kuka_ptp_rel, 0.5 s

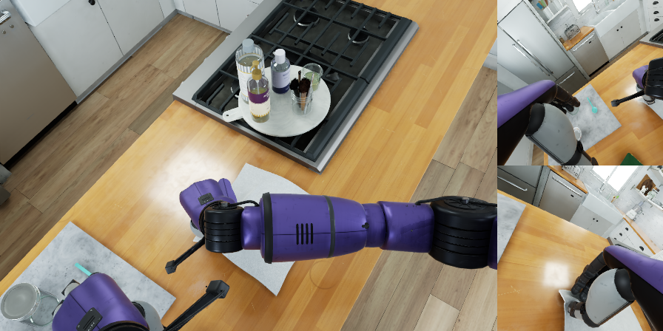R joints 62 2 -52 51 11 -79 67, 1027 -142 28, 2 0 -100, 88 -48 1, 17, tips 26 52 217, 37 96 220, 7 95 219, -22 93 213, -48 95 191. L joints 65 12 -39 88 26 -102 38, 906 142 312, 0 0 -100, -100 0 0, 168, tips 26 18 216, 37 -182 218, 7 -183 219, -22 -184 213, -49 -181 180. Torso joints 605. Camera 615 90 1060, 35 -38 -85, -82 -57 -9

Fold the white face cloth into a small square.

R: PTP_REL {A1 0.00, A2 -0.06, A3 0.00, A4 -0.21, A5 -0.02, A6 0.16, A7 -0.01}
R: GRIP(1.1)
R: SET_thumb({thumb_x 0.9, thumb_y 14.1, thumb_z -2.5})
R: SET_index({index_x -1.0, index_y -7.9, index_z -1.6})
R: SET_middle({middle_x 0.0, middle_y -5.0, middle_z -1.0})
R: SET_ring({ring_x 0.0, ring_y -2.9, ring_z 0.1})
R: SET_little({little_x 0.0, little_y -1.0, little_z 0.7})
